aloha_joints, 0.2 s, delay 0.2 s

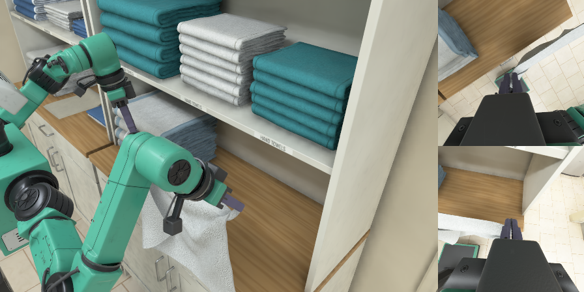R joints 119 105 -62 107 96 -104 -1, 338 -526 340, 66 -3 -75, 3 -100 7, 3. L joints 127 -4 -69 80 115 -103 68, 341 -149 342, 16 -15 -97, -46 -88 6, 5. Torso joints 681. Camera -37 -865 810, 58 60 -55, 72 -69 0
[2.221, -0.068, -1.200, 1.403, 2.011, -1.789, 1.183, 0.07, 2.069, 1.841, -1.085, 1.863, 1.675, -1.818, -0.023, 0.04, 0.681]

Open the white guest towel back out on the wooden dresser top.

[2.148, -0.037, -1.132, 1.417, 2.134, -1.788, 1.238, 0.09, 2.070, 1.926, -1.044, 1.975, 1.659, -1.873, -0.033, 0.06, 0.681]
